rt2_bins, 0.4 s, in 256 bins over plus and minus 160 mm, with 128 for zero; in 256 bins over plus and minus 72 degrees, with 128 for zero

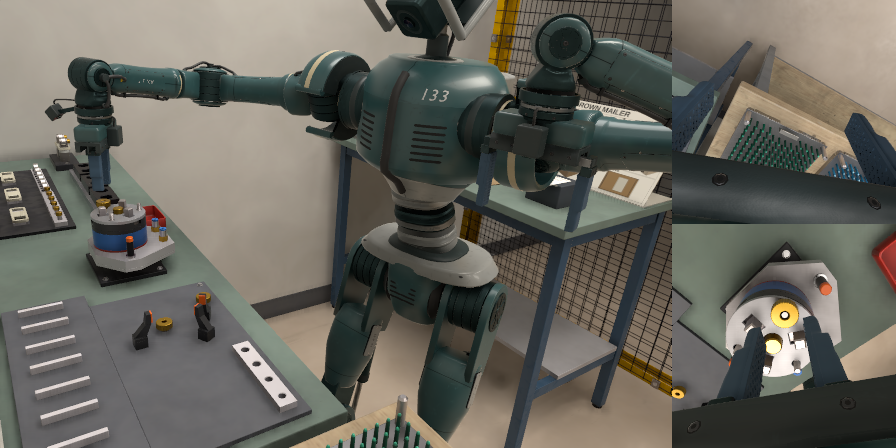R 424 -500 172, 0 0 -100, -71 -70 0, 33. L 253 291 302, 0 0 -100, 0 100 0, 110. Base. Camera 934 519 536, -72 -58 -38, -64 76 6

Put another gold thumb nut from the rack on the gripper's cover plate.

0 123 171 132 128 128 151 179 128 128 128 128 128 128 0 128 128 128
